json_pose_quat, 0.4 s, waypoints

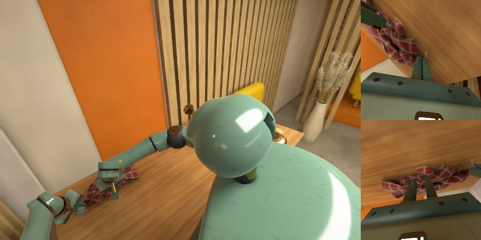R 673 14 825, 41 -11 -91, 25 97 0, 22. L 722 146 812, 29 -46 -84, -7 87 -49, 2. Base. Camera 76 249 1477, 51 -70 -50, -83 -56 -6
{"right": {"position": [0.673, 0.014, 0.825], "rotation": [0.215, 0.124, 0.968, -0.028], "gripper": 0.022}, "left": {"position": [0.722, 0.146, 0.812], "rotation": [0.132, -0.072, 0.957, -0.248], "gripper": 0.002}, "base": [0.000, 0.000, 0.000]}

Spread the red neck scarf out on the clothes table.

{"right": {"position": [0.681, 0.013, 0.802], "rotation": [0.196, 0.125, 0.972, -0.025]}, "left": {"gripper": 0.000}}
